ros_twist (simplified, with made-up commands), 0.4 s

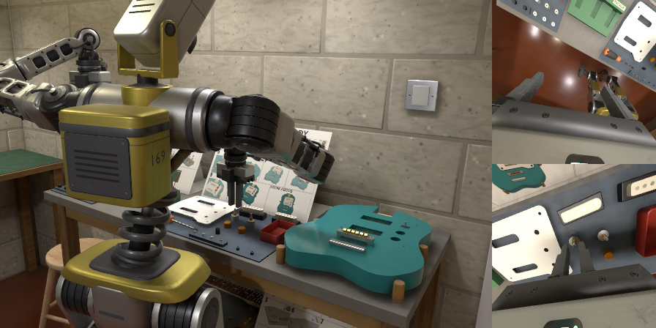R 433 -31 59, 0 0 -100, -30 -96 0, 18. L 305 370 322, 0 0 -100, 0 -100 0, 110. Base. Camera -687 -487 503, 90 34 -26, 36 -93 1

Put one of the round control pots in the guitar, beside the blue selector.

right_twist: {linear: {x: 0.000, y: 0.000, z: -0.018}, angular: {x: 0.00, y: 0.00, z: 0.00}}
right_gripper: {position: 0.018}
left_twist: {linear: {x: 0.000, y: 0.000, z: 0.000}, angular: {x: 0.00, y: 0.00, z: 0.00}}
left_gripper: {position: 0.110}
cmd_vel: {linear: {x: 0.000, y: 0.000}, angular: {z: 0.000}}
